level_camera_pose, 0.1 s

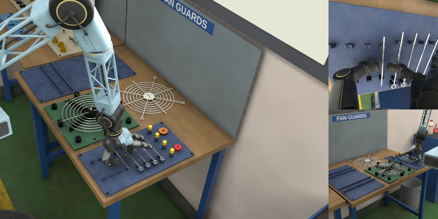R -56 1148 1063, 17 98 13, 79 -21 57, 17, tips 0 -21 158, 30 124 157, 0 19 160, -30 125 157. Camera 1164, 7 63 77, 99 -11 0
R486787516517598513579479557017t500500500i500500500m500500500r500500500

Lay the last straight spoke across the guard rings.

R486787516517598513579479557013t500504500m500497500
